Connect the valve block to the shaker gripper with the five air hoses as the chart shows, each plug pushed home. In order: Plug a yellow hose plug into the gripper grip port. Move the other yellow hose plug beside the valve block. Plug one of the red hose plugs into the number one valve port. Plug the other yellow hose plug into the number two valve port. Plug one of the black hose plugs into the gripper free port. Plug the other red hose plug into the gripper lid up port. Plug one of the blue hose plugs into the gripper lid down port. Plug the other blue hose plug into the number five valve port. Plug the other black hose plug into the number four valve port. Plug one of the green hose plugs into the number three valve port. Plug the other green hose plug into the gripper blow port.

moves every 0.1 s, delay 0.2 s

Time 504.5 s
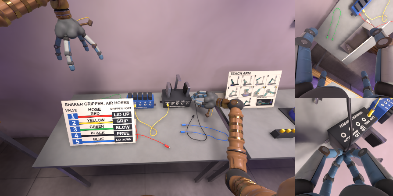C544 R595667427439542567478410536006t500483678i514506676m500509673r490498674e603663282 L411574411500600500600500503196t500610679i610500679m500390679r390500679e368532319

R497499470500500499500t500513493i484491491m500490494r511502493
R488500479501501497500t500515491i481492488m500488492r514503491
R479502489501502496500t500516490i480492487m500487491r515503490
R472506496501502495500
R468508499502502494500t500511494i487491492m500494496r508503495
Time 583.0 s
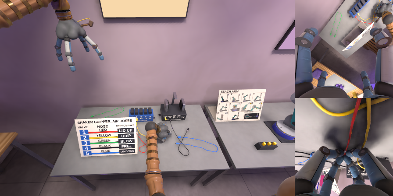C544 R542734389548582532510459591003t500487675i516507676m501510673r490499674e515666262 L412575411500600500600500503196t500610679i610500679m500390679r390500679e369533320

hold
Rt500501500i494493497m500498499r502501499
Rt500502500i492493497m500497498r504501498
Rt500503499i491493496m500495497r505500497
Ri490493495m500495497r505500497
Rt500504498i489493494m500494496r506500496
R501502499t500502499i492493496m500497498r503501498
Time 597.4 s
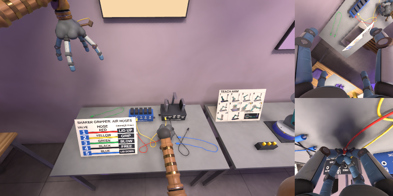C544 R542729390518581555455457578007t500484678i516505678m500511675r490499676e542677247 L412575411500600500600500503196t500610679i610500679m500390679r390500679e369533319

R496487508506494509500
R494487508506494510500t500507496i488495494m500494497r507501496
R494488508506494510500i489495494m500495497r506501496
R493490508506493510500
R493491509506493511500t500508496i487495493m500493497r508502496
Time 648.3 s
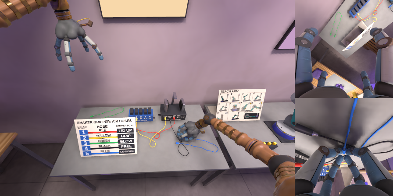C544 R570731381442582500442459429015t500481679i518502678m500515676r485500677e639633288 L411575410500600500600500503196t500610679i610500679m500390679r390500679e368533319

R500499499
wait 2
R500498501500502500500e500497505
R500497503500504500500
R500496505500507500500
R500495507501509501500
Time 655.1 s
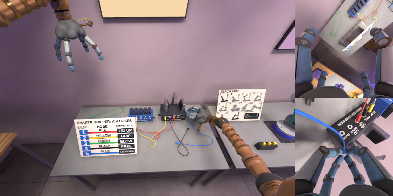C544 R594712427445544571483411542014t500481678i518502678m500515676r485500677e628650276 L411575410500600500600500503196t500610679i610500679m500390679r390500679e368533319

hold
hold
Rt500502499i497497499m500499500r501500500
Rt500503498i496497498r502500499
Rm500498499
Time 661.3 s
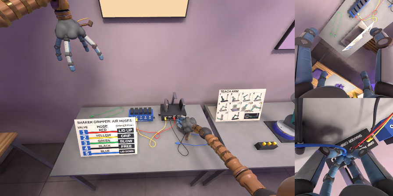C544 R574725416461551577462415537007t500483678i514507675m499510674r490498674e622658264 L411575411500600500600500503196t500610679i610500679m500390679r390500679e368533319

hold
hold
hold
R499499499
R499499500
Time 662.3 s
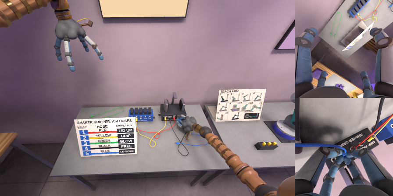C544 R574725418460551577462415536007t500483678i514507675m499510674r490498674e625656267 L411575411500600500600500503196t500610679i610500679m500390679r390500679e368533319

R500499501
R500499501
R500500501t500513492i484492491m501488492r513502492
R500500501t500510494i488492494m501492495r509502495
R500499499t500513492i485492491m501488492r512502492
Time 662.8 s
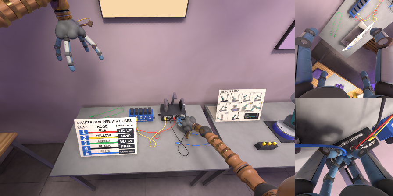C544 R574725419460551577462415536007t500483678i514507676m499510674r490498674e625655268 L411575411500600500600500503196t500610679i610500679m500390679r390500679e368533319

Rt500514491i483492489m501487491r514502491
hold
Rt500514492i483492490
hold
hold
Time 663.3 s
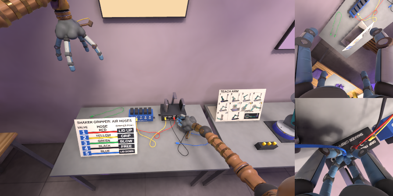C544 R574725419460551577462415536007t500483677i514507676m499510674r490497674e625655268 L411575411500600500600500503196t500610679i610500679m500390679r390500679e368533319

Rt500513492i484492490m501488492r512503492
Rt500515491i481492488m501485490r515503490
R499500500t500516491r516503490
R499499501
R499499501t500518489i477492485m501481487r519503487
R499499502t500520487i474492482m501478484r522503484
R499499502t500522485i471492479m501475481r525503481
R499499502
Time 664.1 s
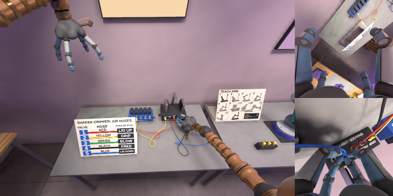C544 R574725420460551577462415536007t500483678i514507676m499509674r491497674e624655269 L411575411500600500600500503196t500610679i610500679m500390679r390500679e368533320

hold
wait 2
R498499502
R498499503
R498498503
R498498504
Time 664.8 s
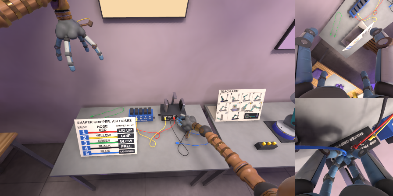C544 R574724420460551577462415536006t500484677i514507675m499509674r491497674e624655270 L411575411500600500600500503196t500610679i610500679m500390679r390500679e368533320

hold
R499499505
hold
hold
hold
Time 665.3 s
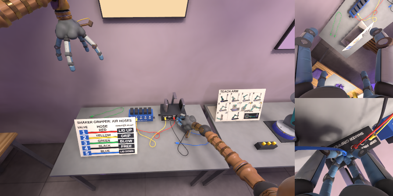C544 R574724421460551576462415537005t500484677i514507675m500508673r492497673e624655271 L411575411500600500600500503196t500610679i610500679m500390679r390500679e368533320

Rt500524484i468492476m500473479r527503479
R498500504t500525483i467492475m500473478r527503478
hold
R498501504
hold
R497502503
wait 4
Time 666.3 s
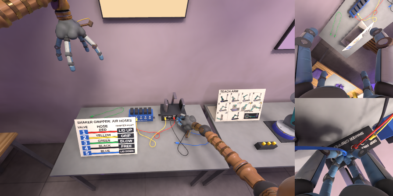C544 R574724421460551577462415536005t500484677i514507675m500508673r492496673e625655271 L411575411500600500600500503196t500610679i610500679m500390679r390500679e368533320

R497502503501500500500m500472477r528503477
R497502503502501500500
R497502502502502500500
R497502502503502500500
R497502502503502500500
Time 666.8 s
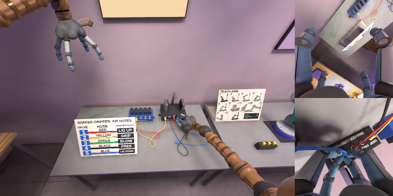C544 R574724421461549578462414535005t500484677i514507675m500508673r492496673e624655270 L411575411500600500600500503196t500610679i610500679m500390679r390500679e368533320

R497501502503502500500
R498500502503501500500
R498500502503501500500
R498500502502502500500
hold
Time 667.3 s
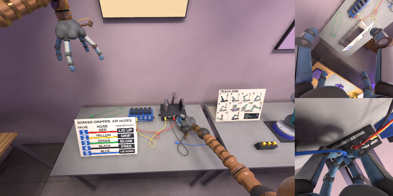C544 R574724421464545582463412531005t500484677i513507675m500508673r492496673e621658267 L411575411500600500600500503196t500610679i610500679m500390679r390500679e368533320

R498500502501500500500
hold
hold
hold
hold
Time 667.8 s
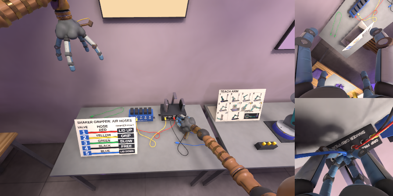C544 R574725421465543583464412530005t500484677i513507675m499508673r492496673e620659267 L411575411500600500600500503196t500610679i610500679m500390679r390500679e368533320

hold
hold
R498499503
R499499504
R499499504
R498499504
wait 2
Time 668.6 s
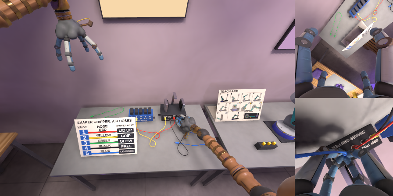C544 R574724422465543583463412530005t500484677i513507675m500508673r492496673e620659267 L411575411500600500600500503196t500610679i610500679m500390679r390500679e368533320

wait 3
R498499504502501500500
R498499504503502499500
R498499503503502499500
R498499503503502500500
R498498504504502500500
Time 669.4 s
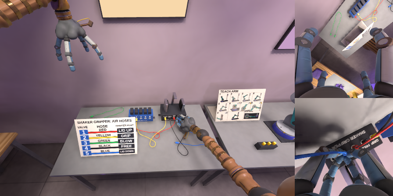C544 R574725422466542584463412529005t500484677i513507675m500508673r492496673e618660266 L411575411500600500600500503196t500610679i610500679m500390679r390500679e368533320

R498498504504502499500
R498498504504502499500
hold
R499498504502501500500
hold
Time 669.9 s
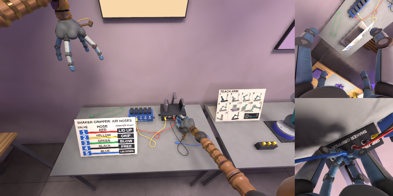C544 R574725422469537588463411525004t500484677i513507675m500507672r493496673e615663263 L411575411500600500600500503196t500610679i610500679m500390679r390500679e368533320

hold
R499498502
R499498501
R499498499
R499498498
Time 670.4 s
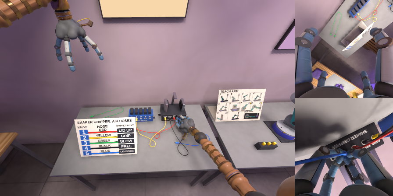C544 R574725421470536588463410524004t500484677i513507675m500508672r493496673e615663263 L411575411500600500600500503196t500610679i610500679m500390679r390500679e368533320

R499498497
R499498496
hold
hold
hold
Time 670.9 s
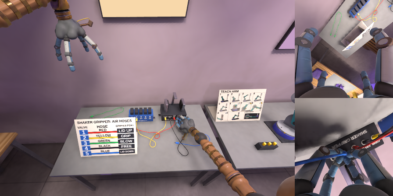C544 R574725420471536589463410524004t500484677i513507675m499508673r493496673e614663261 L411575410500600500600500503196t500610679i610500679m500390679r390500679e368533319

R500498496t500513492i482496489m501486490r514502490
Rt500499500i499500500m500499500r501500500
R500496494i501500500m500501500r499500500
R501495492t500499500i501499500m500502500r499500500
R501495493t500500499i500499499r499501499
R501496495
R501496495
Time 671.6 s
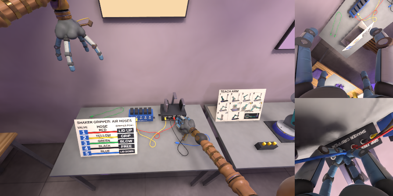C544 R574724419470536589463410524010t500481678i516508677m499510673r490495674e614664259 L411575410500600500600500503196t500610679i610500679m500390679r390500679e368533319

R502496495
R502496495t500501499
R502495495i500499499m500501500r499501500
R502494495t500499501i502496501m501506503r494502503
R502495496i504496502m501508504r492503504
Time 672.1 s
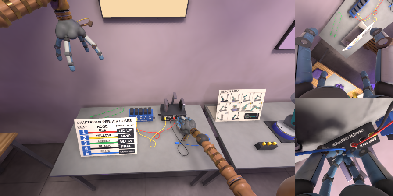C544 R575722416470536588463410524010t500481677i516507676m499510673r489495673e614664256 L411575411500600500600500503196t500610679i610500679m500390679r390500679e368533319

R503495497t500498501i504495502m501508504r492503504
R502495497i504497502m500506503r494502503
R502495496t500499501i502498501m500504502
R502494496r498501501
R503494496
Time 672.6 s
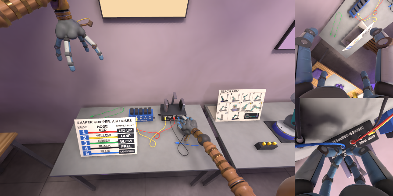C544 R576720415470536588463410524021t500479678i520501678m500519678r481499677e614665254 L411575411500600500600500503196t500610679i610500679m500390679r390500679e368533319

R502495496r499501501
R502495496
R502495497i501499500
R502495497
R503496496
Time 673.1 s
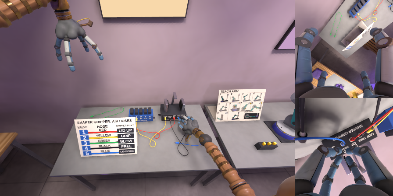C544 R577717413470536588463410524023t500478679i521501678m500521679r478500679e614665251 L411575411500600500600500503196t500610679i610500679m500390679r390500679e368533319

R503496496
R503495496
R502495496
R502495497
R502496497
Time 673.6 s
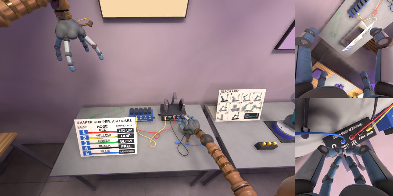C544 R579715412470536588463410524023t500478679i522500678m500521679r478500679e615664249 L411575411500600500600500503196t500610679i610500679m500390679r390500679e368533319

R502497498
hold
hold
hold
R499498495499497498500t500504500i497500501m500497501r504500500
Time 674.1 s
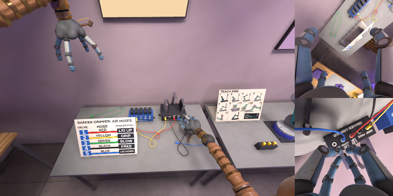C544 R580714411470536588463410524023t500478679i522500678m500521679r478500679e616664248 L411575411500600500600500503196t500610679i610500679m500390679r390500679e368533319

R499497491499494495500t500503499i498500499m500498499r503500499
R498497488499491493500t500507496i491500495m500490495r510500495e527483506
R496497486498488491500t500501499i498500499m500498499r502500499
R496497485497487490500t500505498i493500497m500493497r507500497
R496498484497487490500t500508496i488500494m500488494r512500494
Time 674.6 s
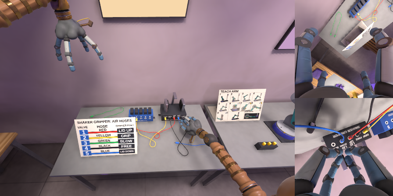C544 R578713406463541583451415521011t500484677i516500676m500515676r485500676e626657249 L411575411500600500600500503196t500610679i610500679m500390679r390500679e368533319

R495499485497487490500t500511494i483500491m500483491r516500491
R494499486497487491500t500495503i506500504m500506504r494500504
R494499486498486491500t500497502i503500502m500502501r498500501
R495499485498485492500t500495503i506500504m500506503r494500503
R496498485498486492500m500504502
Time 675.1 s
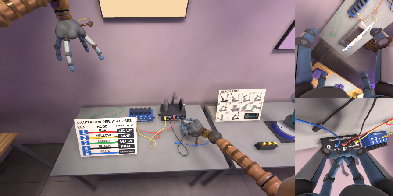C544 R575713398453553571432427510009t500485677i514500677m500514677r486500677e643641256 L411575411500600500600500503196t500610679i610500679m500390679r390500679e368533319

R496499485498486492500
R495501485498485492500
R495501486498485492500
R494502486498485492500
R494502486498486492500
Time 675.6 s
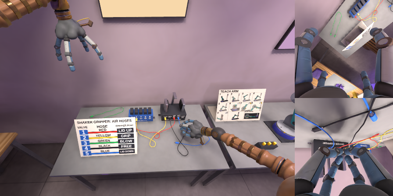C544 R573714391446562556422438494015t500482679i517500679m500517679r483500678e653626266 L411575411500600500600500503196t500610679i610500679m500390679r390500679e368533319

R494502486498486492500
R494502486498486492500
R493503486498486493500
R494504486498485493500
R493505486498485492500
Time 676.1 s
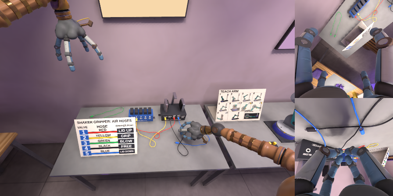C544 R570716383443573539418450474015t500482679i517500679m500517679r483500678e656617274 L411575411500600500600500503196t500610679i610500679m500390679r390500679e368533319

R492505485498486493500e497489522
R491507484498485495500
R491510483498484496500
R490514484499484496500
R490516485499485496500
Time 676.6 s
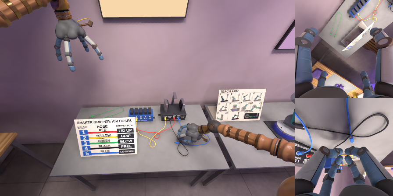C544 R566721374444580520423458452015t500482679i517500679m500517679r483500678e656612283 L411575411500600500600500503196t500610679i610500679m500390679r390500679e368533319

R491513487499488497500
R494508491499491498500e493500515
R497503495
R499500498500499499500
hold
